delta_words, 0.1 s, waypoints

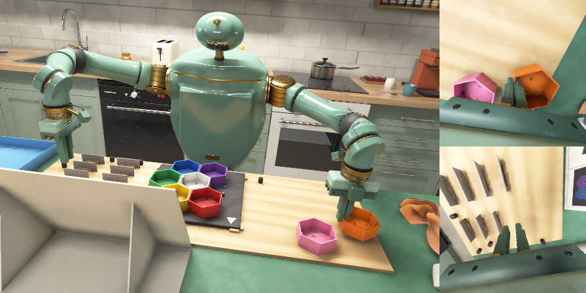R -407 415 764, 1 100 0, -13 0 -99, 14. L 348 479 638, 0 100 0, 100 0 -7, 2. Base. Camera 531, 3 42 91, 100 -6 0

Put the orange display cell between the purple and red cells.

R up 1 L left 3 up 9 away 2 ccw 5 close 2 B500500500
